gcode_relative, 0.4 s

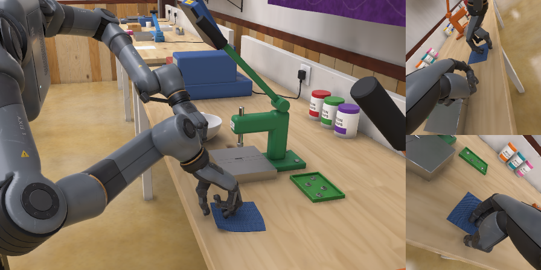R 486 -195 18, -7 1 -100, 99 -15 -7, 27, tips 17 25 123, 26 69 124, 6 69 124, -13 40 67. L 479 30 69, 4 -10 -99, -42 90 -11, 0, tips 35 -77 94, 30 -110 120, 6 -40 65, -13 -37 60. Camera 257 -935 524, 24 89 -38, 97 -26 0

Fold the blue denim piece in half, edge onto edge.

T1 G91 G1 X-2.9 Y0.1 Z-6.6 A0.0 B0.1 C0.3 S28.0
